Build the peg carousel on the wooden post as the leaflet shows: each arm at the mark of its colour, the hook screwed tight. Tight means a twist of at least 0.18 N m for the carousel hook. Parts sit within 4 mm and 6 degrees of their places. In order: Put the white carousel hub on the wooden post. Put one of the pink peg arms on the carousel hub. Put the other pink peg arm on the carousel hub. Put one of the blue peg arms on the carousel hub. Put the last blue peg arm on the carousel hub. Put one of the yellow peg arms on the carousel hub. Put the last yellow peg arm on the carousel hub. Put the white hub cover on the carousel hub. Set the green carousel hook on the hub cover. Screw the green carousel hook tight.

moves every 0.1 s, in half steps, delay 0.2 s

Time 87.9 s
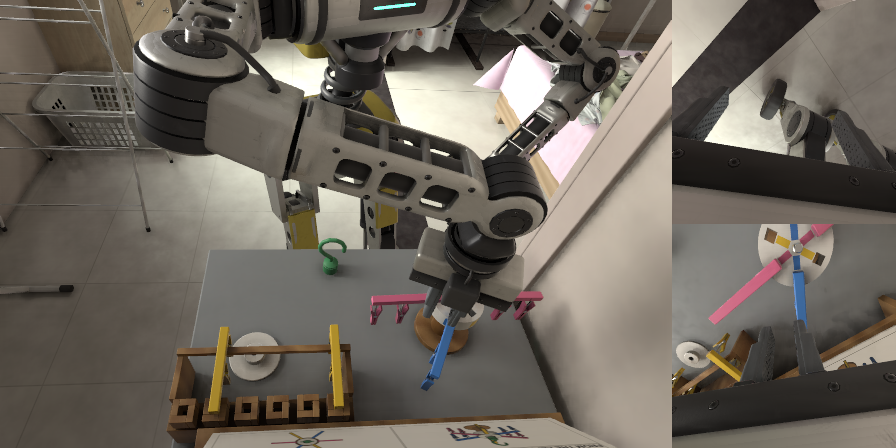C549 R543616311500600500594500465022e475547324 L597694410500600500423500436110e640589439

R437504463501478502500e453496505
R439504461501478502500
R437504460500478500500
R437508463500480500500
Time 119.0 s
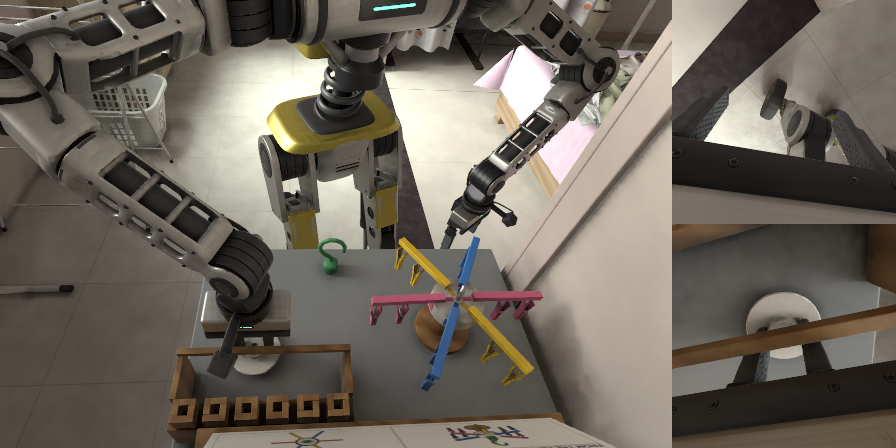C549 R481647315500600500400500495031e425556341 L597694410500600500423500436110e640589439

R514444522501482502500
R518442512501478502500
R520440508502474499500
R523440506502474499500
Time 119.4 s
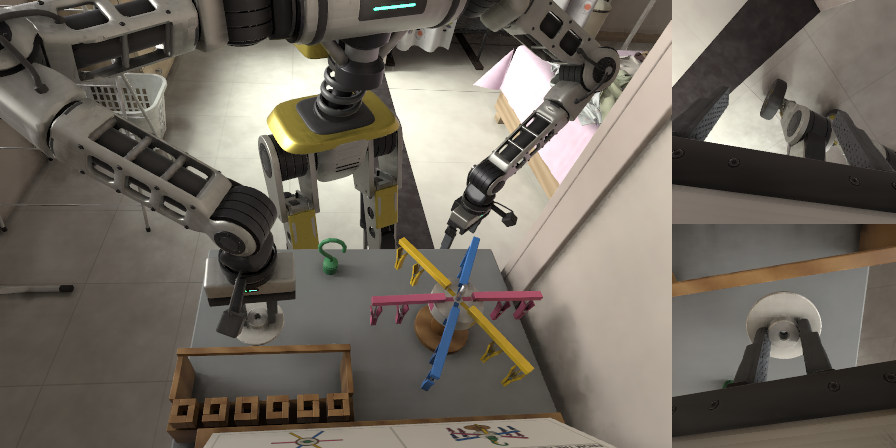C549 R482637321500600499401500488031e420554345 L597694410500600500423500436110e640589439

R531448503500472500500
R540458502500470500500
R550470503500466500500
R559480502500464500500e548476464
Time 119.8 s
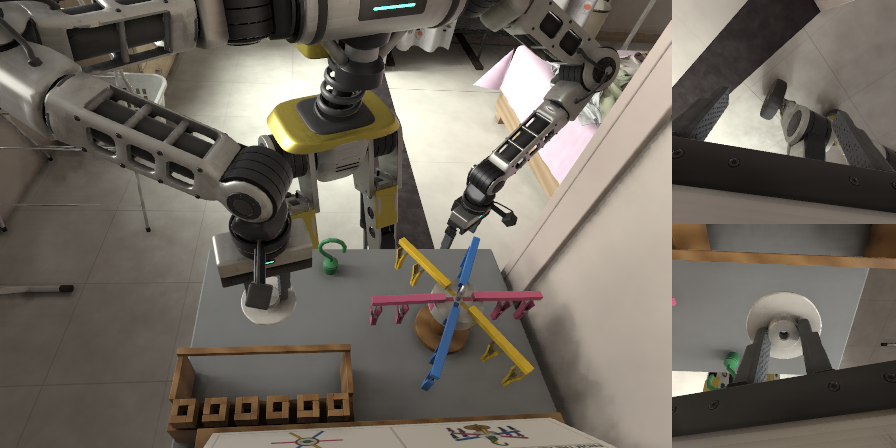C549 R488624322501600500406500467031e421551344 L597694410500600500423500436110e640589439

R564486503500464500500
R566488502500464500500
R566490502500464500500
R565488500500464500500
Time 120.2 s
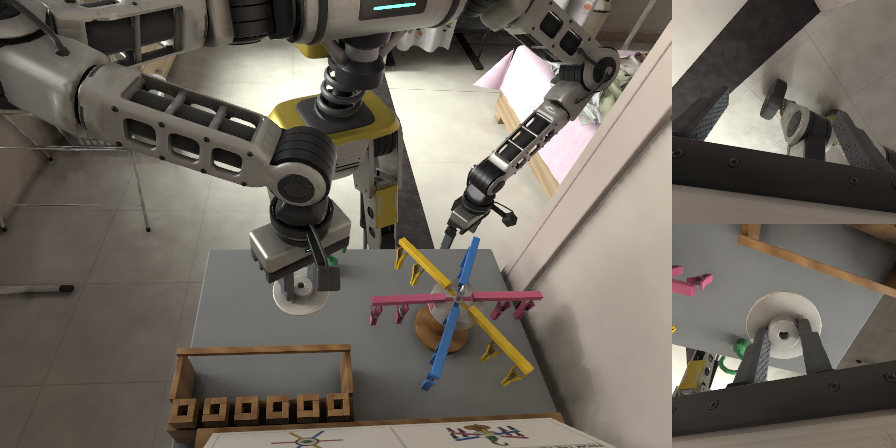C549 R500618323500600500418500443031e431546337 L597694410500600500423500436110e639588439

R564488503499464498500
R563488504501464497500
R563486504502464499500
R562486502500464500500
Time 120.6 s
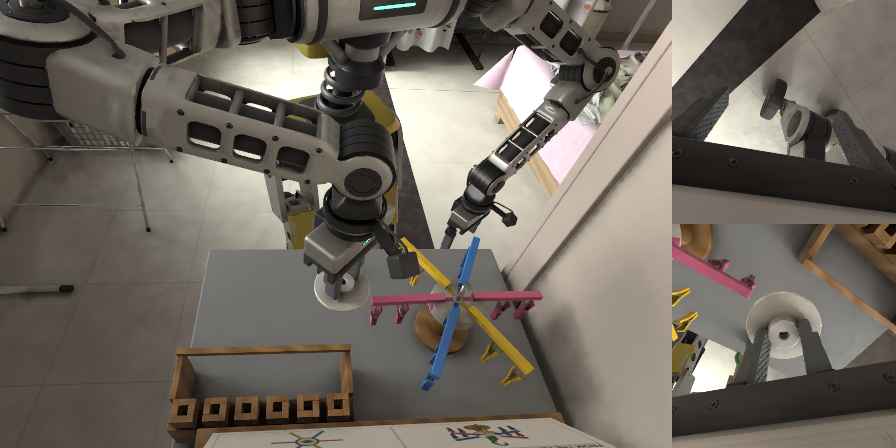C549 R514616323500600500436500423031e444544330 L597694410500600500423500436110e639589439

R562486502500464500500e559484487
R562484502499464498500e561484491
R564484503499464498500e559494492
R565488505500464500500
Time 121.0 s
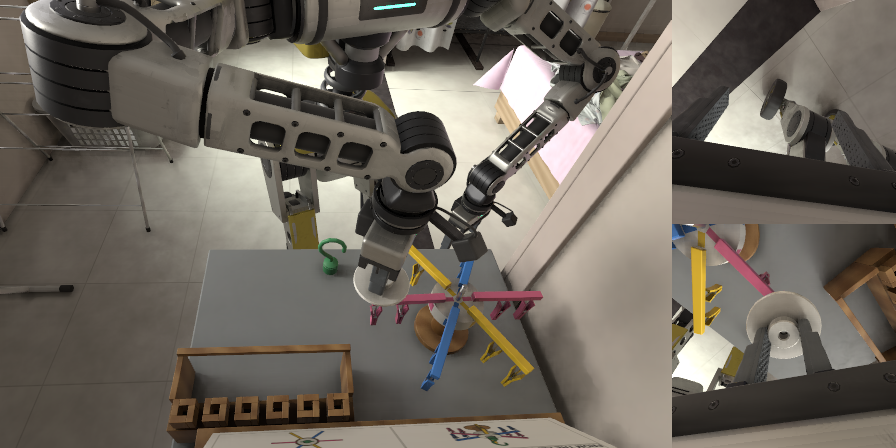C549 R526613324500600501456501410031e457542327 L597694410500600500423500436110e639589439

R563490504500466500500
R563492504499470498500
R564498506499474498500
R564504506500478500500
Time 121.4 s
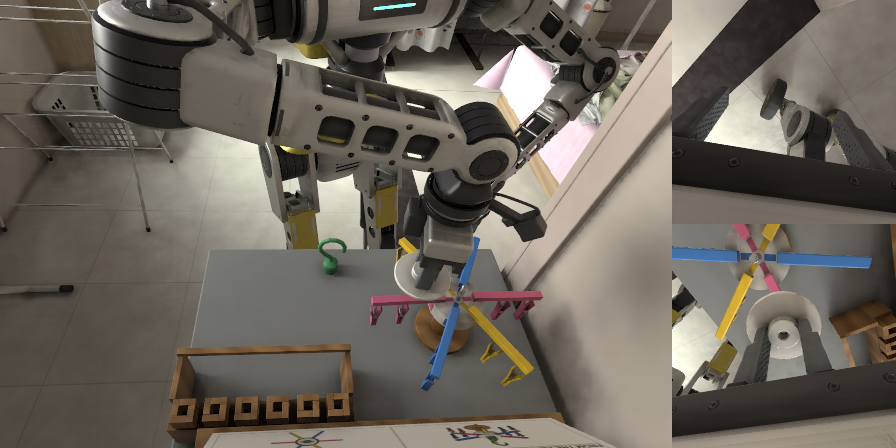C549 R541610325500600501484500401031e471541325 L597694410500600500423500436110e640589439

R554512502500484500500
R539522501500488500500
R521524498
R508520497499498498500
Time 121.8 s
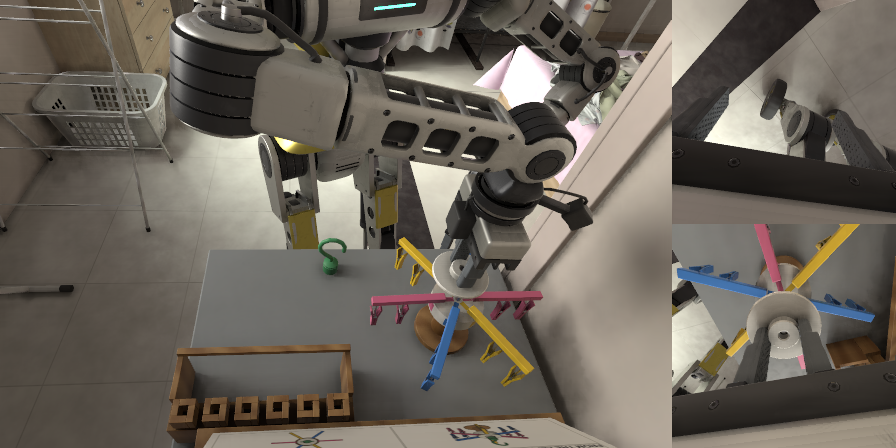C549 R554611326500600501501501400031e483543326 L597694410500600500423500436110e640589439

hold
R500504500
hold
hold
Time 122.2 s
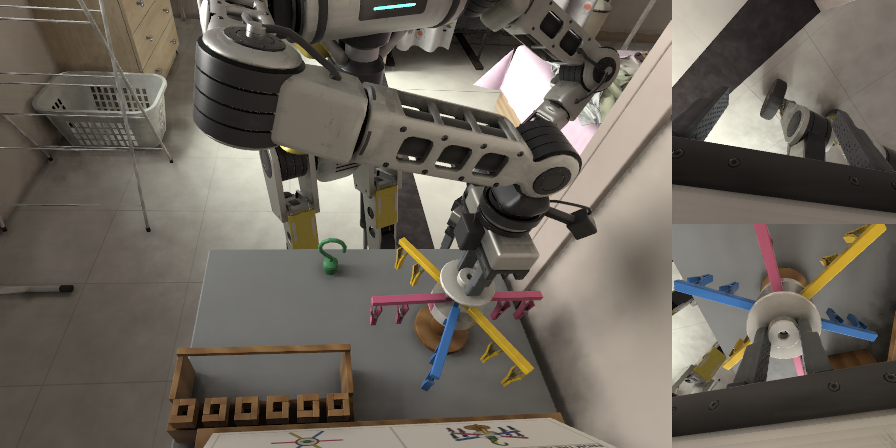C549 R557615326500600500504500400031e486546326 L597694410500600500423500436110e640589439

hold
R500502500
R501504497
R501506497
R500506500
R500508500
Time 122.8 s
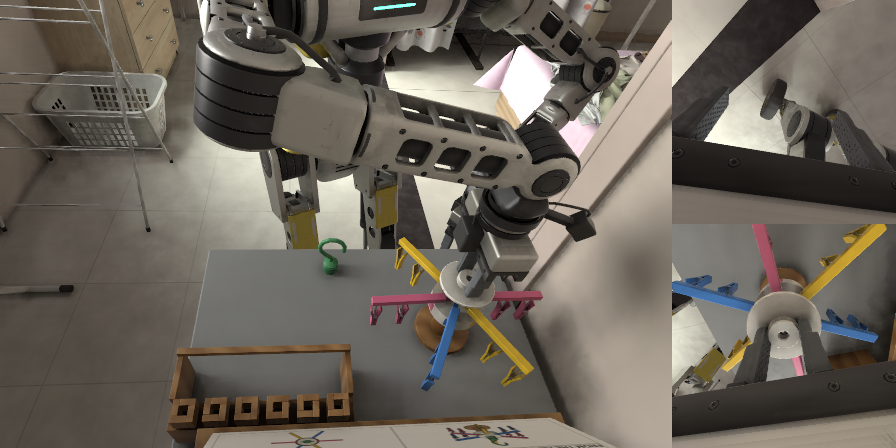C549 R557616325501600500504500400031e486546326 L597694410500600500423500436110e640589439

R500508500
R499508498
R499506498
R500506500
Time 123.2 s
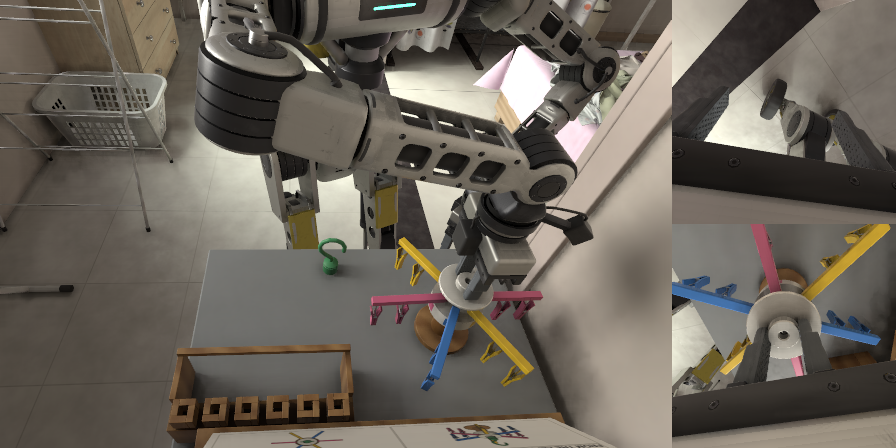C549 R557617325501600500504500400031e487547326 L597694410500600500423500436110e640589439

R500504500
hold
hold
R500502500
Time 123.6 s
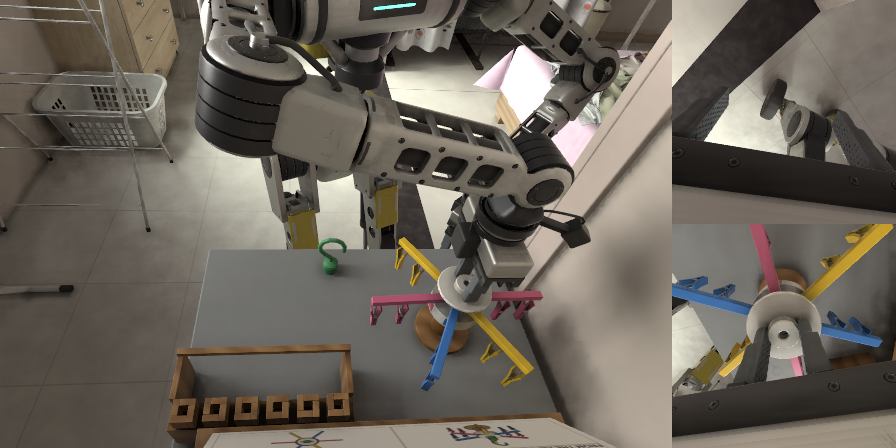C549 R557618325501600500504500400031e487547326 L597694410500600500423500436110e640589439

R500504500
R500506500
R501508502
R501512502
R500512500
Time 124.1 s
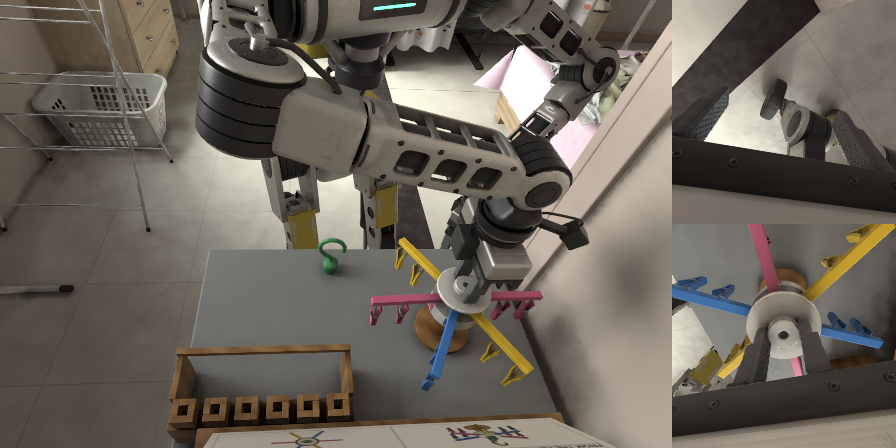C549 R557619325501600500504500400031e487548326 L597694410500600500423500436110e640589439

R499512498
R499512498
R500512500
R500510500
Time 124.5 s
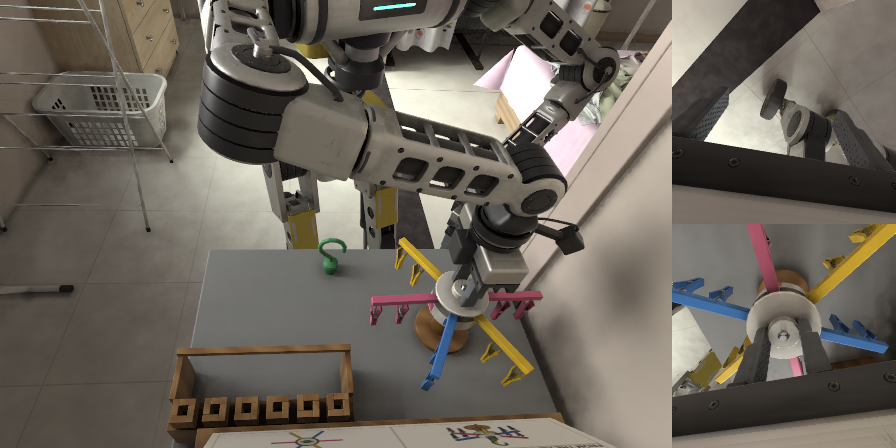C549 R557622325501600500504500400031e487549326 L597694410500600500423500436110e640589439

R500508500
hold
R498508501
hold
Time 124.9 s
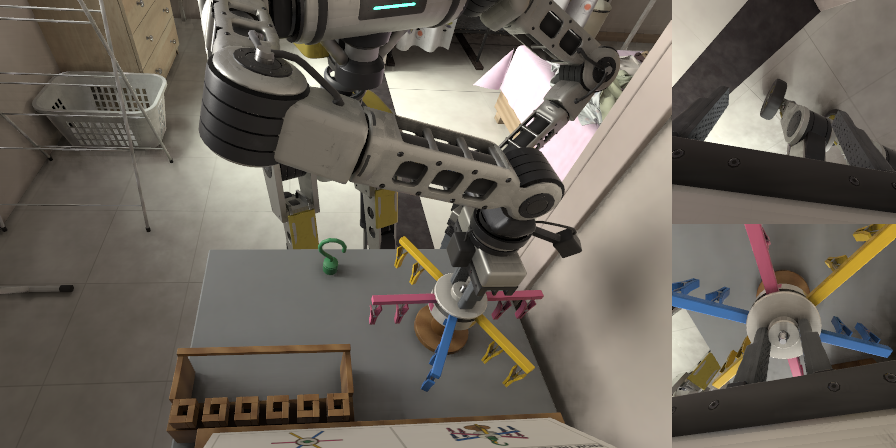C549 R557623325501600500504500400031e487550326 L597694410500600500423500436110e640589439

hold
hold
R500506500
hold
R500504500500500500515
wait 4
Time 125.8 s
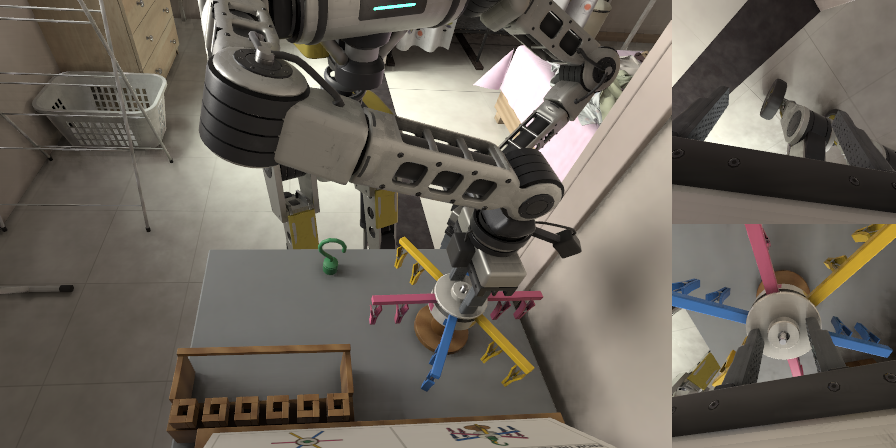C549 R557623325501600500504500400046e487550326 L597694410500600500423500436110e640589439

hold
R500494500
R498484501
R498470501
R494460502500498500500
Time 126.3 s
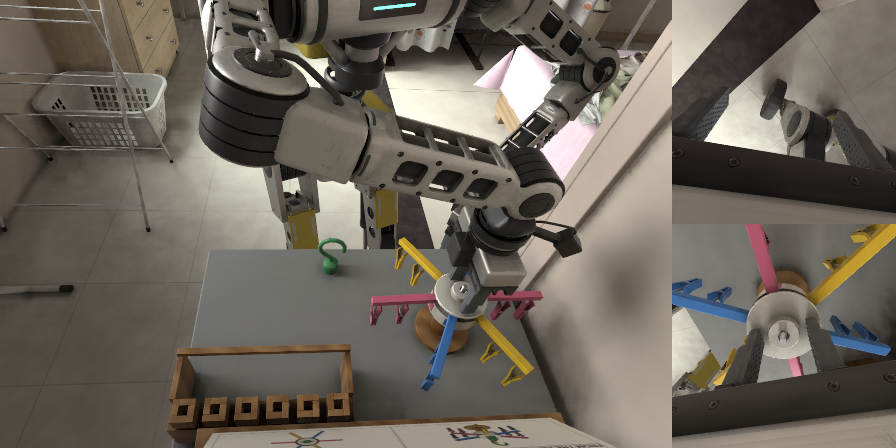C549 R557623325501600500504500400046e487550326 L597694410500600500423500436110e640589439

R482462509500494500500
R470474520501492502500e473474499
R456488527501488502500
R447500533500484500500
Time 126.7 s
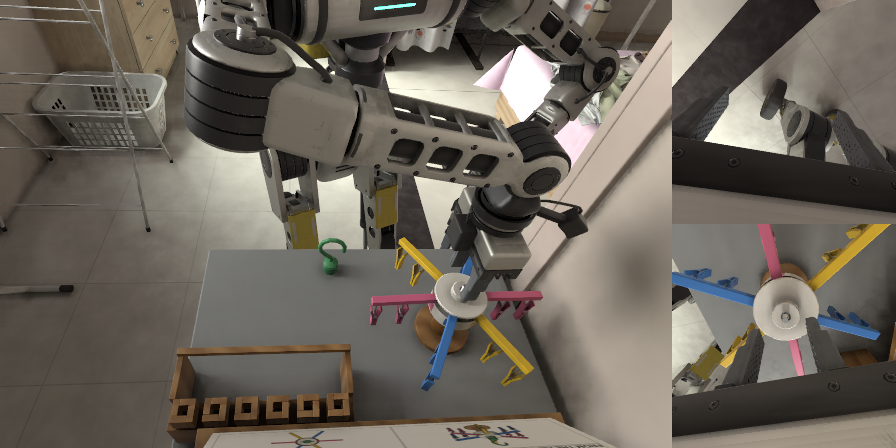C549 R555615327501600500507500400046e484546326 L597694410500600500423500436110e640589439

R442506536500484500500
R443506538500484500500
R445506536500484500500
R444506535501484502500
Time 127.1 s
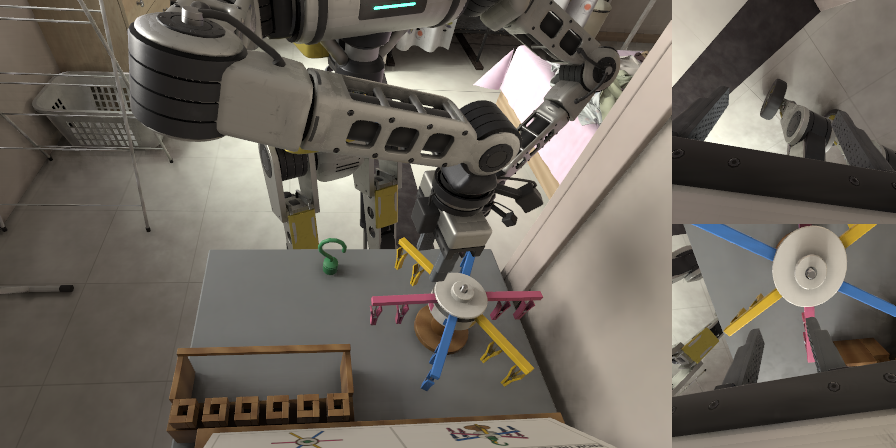C549 R543615334501600500518500402046e475543325 L597694410500600500423500436110e639588439

R442506536501484502500
R442506536500484500500
R442508539500484500500
R443508538501484502500
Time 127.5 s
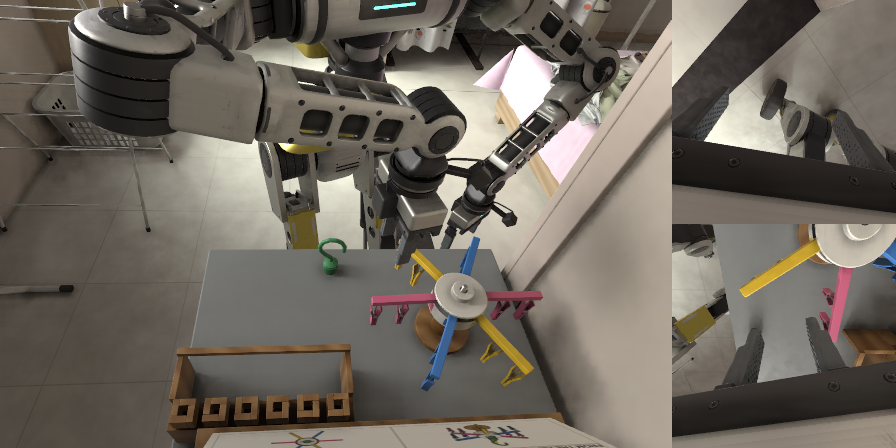C549 R533616341500600500528500404046e464543325 L597694410500600500423500436110e639588439

R444510535501484502500
R446516531500484500500e457502511
R454528528500486500500
R466540525501490502500
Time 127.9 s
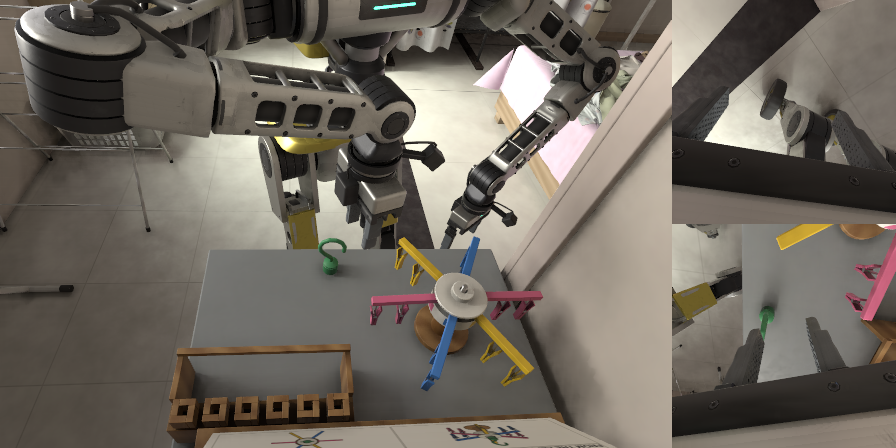C549 R519618349500600500541500409046e454544327 L597694410500600500423500436110e639588439

R474552519501492502500
R482558512
R489562505500498500500
R496564501500498500500
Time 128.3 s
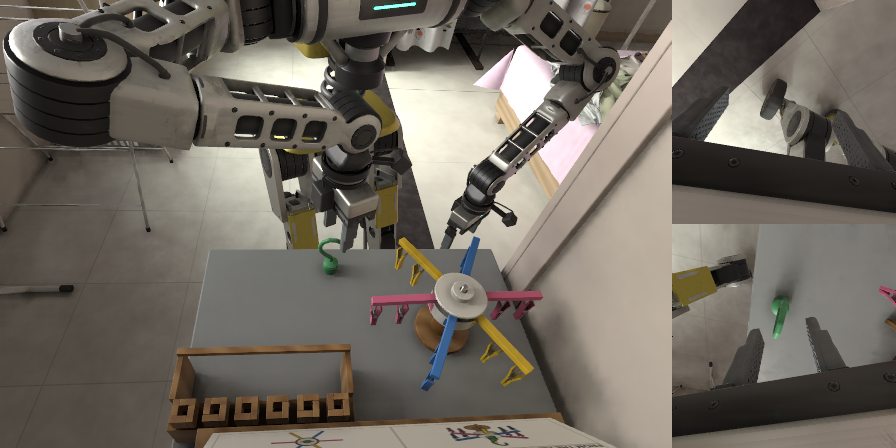C549 R512628354500600500548500412046e449548328 L597694410500600500423500436110e639588439

R498562501
R500554500
R500540500e511520498
R501524502e512506497
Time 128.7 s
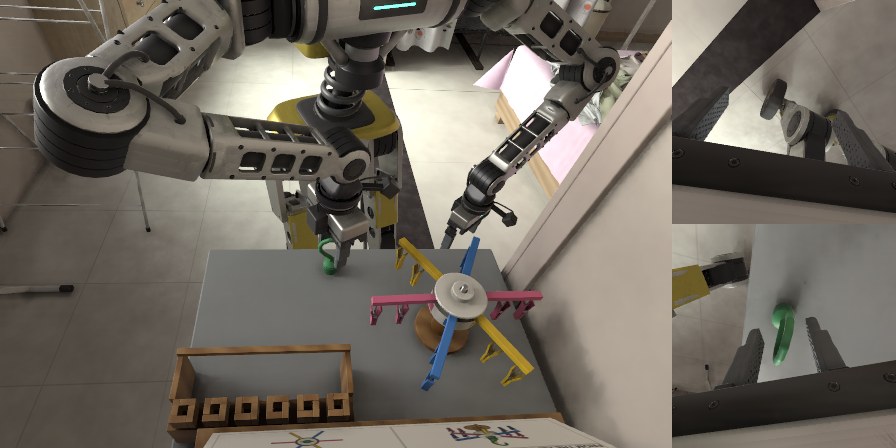C549 R511641355500600500549500413046e450556327 L597694410500600500423500436110e639588439

R501512502e506504498
hold
hold
hold
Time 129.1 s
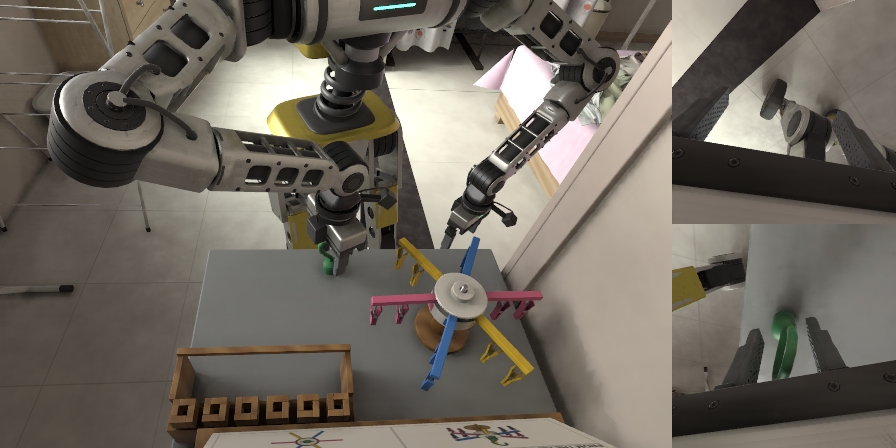C549 R511646355500600500548500413046e452559327 L597694410500600500423500436110e640589439

R500500500500504500500
R500504500500508500497
R500508500500516500500
R500512500500524500500
R500514500500526500500
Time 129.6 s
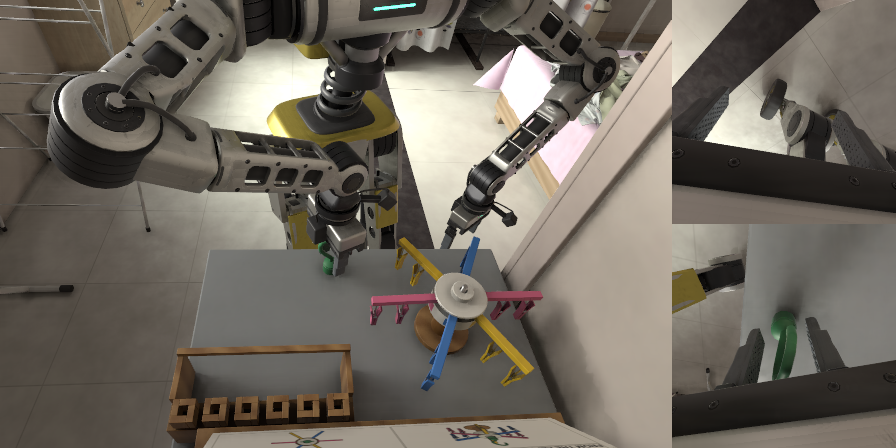C549 R511646355500600500547500412045e452560327 L597694410500600500423500436110e640589439

R498514501500524500497
R498510501500518500500
R499506498500512500500
R499504498500506500500
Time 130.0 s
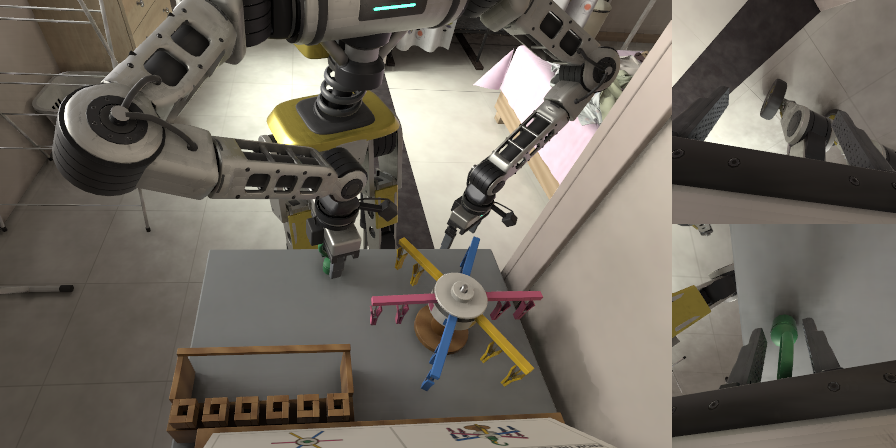C549 R511649355500600500530500404040e452563327 L597694410500600500423500436110e640589439

R500502500
hold
hold
R500500500500500500460
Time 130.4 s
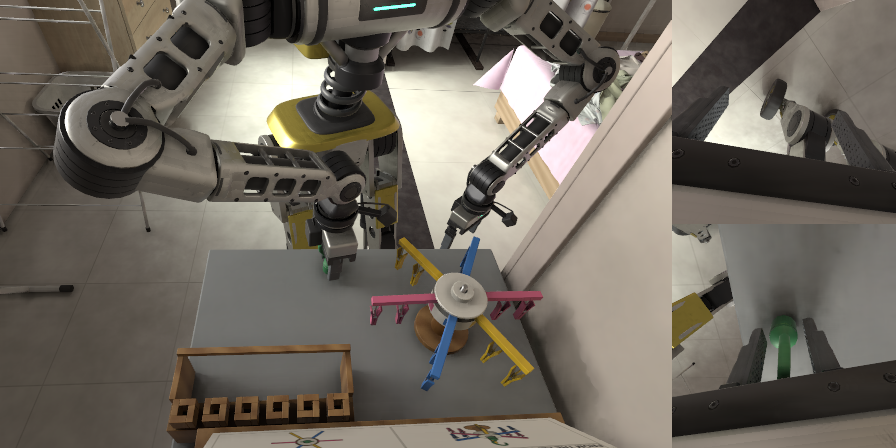C549 R511650355500600500524500403040e451564328 L597694410500600500423500436110e640589439

hold
hold
hold
hold
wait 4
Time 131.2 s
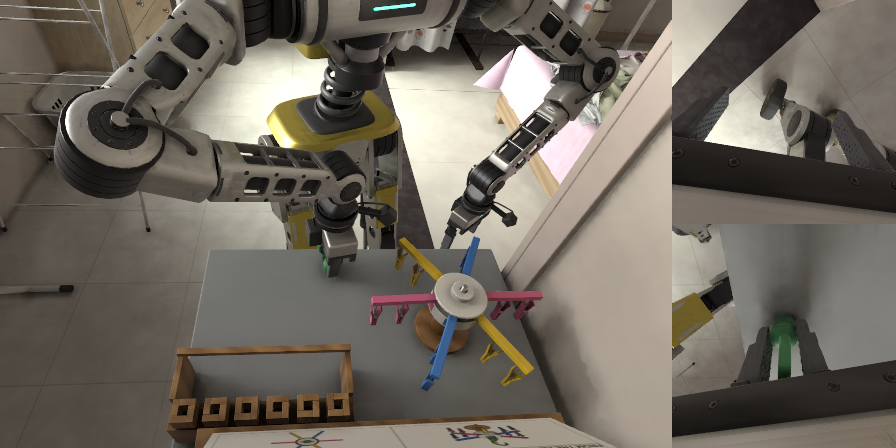C549 R511650355500600500524500403026e451564328 L597694410500600500423500436110e640589439

hold
R500492500
R502482499
R502468499500496500500
R502458499500490500500
R504454499500482500500
R506456498500472500500e506466498
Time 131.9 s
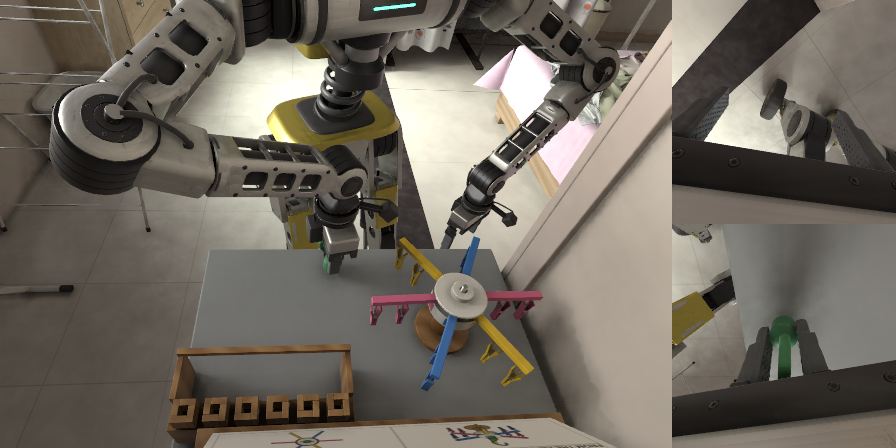C549 R511646355500600500525500403026e450562328 L597694410500600500423500436110e640589439

R509460496500466500500e507466496
R509462496500462500500e506468498 Le501498497
R508462494500462500500
R507462496500462500500
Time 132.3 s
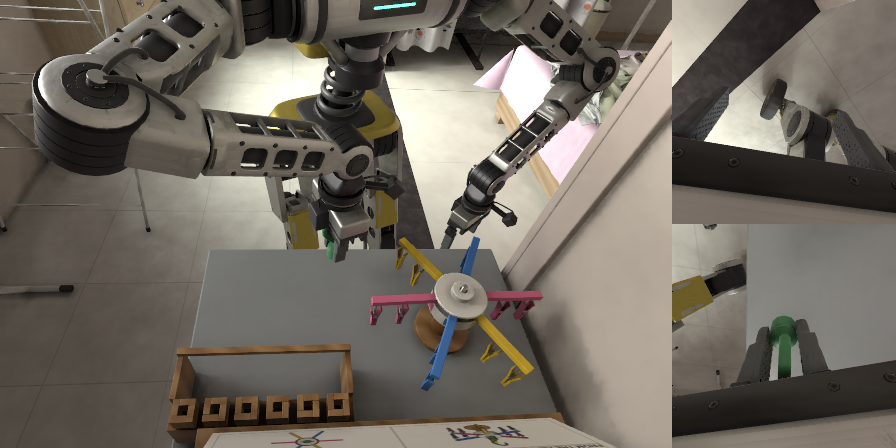C549 R512637354500600500543500410026e450555327 L597694410500600500423500436110e639588439

R507462496501462502500
R507462496500460500500
R509462496500460500500
R509462496500462500500
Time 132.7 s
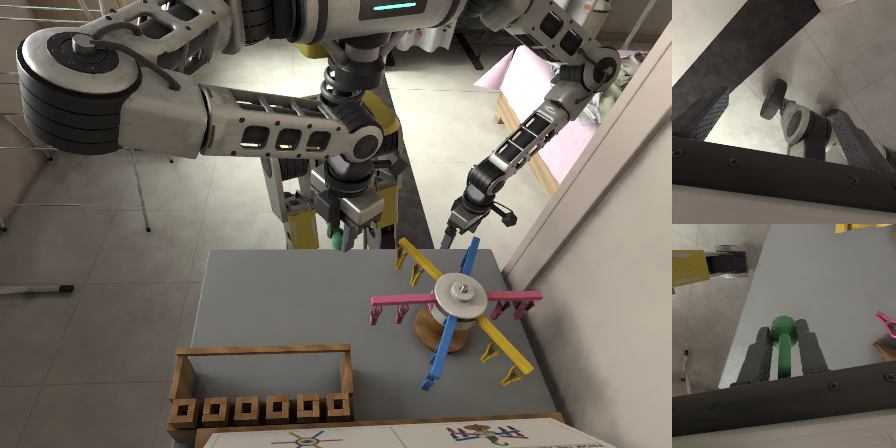C549 R514628353500600500567500426026e451549327 L597694410500600500423500436110e640588439

R510462493500462500500
R512464492500460500500
R515472490500460500500
R523480487500462500500e518482498
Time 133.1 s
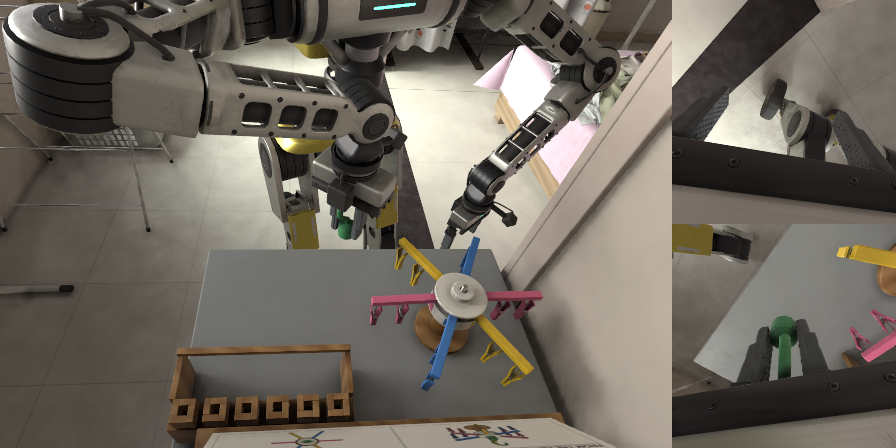C549 R516620352500600500586500448026e451544328 L597694410500600500423500436110e640588439

R529488483500462500500
R532492479500462500500
R533494478500462500500
R533494478500460500500
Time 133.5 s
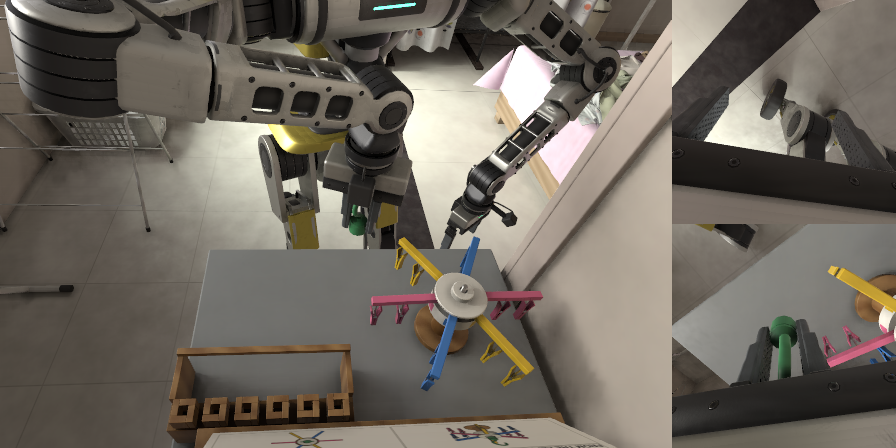C549 R519615350500600500596500472026e454541328 L597694410500600500423500436110e640588439

R533494478500460500500
R533494478499462498500
R535494477499462498500
R535494477500460500500
